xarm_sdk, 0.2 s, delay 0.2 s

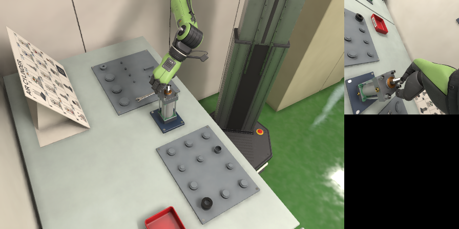R 371 -436 160, -14 -31 -94, 90 -43 1, 8, tips 15 30 124, 15 63 126, 6 44 74, -10 40 66. Base. Camera 1085 -335 881, -64 -5 -77, -11 99 3
arm.set_servo_cartesian([370.8, -436.4, 160.2, 179.4, 19.7, 64.3])
arm.set_gripper_position(74)
arm.move_thumb(15.0, 30.2, 124.3)
arm.move_index(15.1, 63.3, 125.6)
arm.move_middle(6.4, 43.9, 74.0)
arm.move_ring(-10.0, 40.3, 65.6)
base.move(0.0, 0.0, 0.0)

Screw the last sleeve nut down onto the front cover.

arm.set_servo_cartesian([370.9, -435.0, 159.9, 180.8, 26.1, 79.3])
arm.set_gripper_position(76)
arm.move_thumb(14.4, 30.6, 124.7)
arm.move_index(14.4, 63.3, 125.5)
arm.move_middle(5.9, 43.7, 73.2)
arm.move_ring(-10.0, 40.0, 65.3)
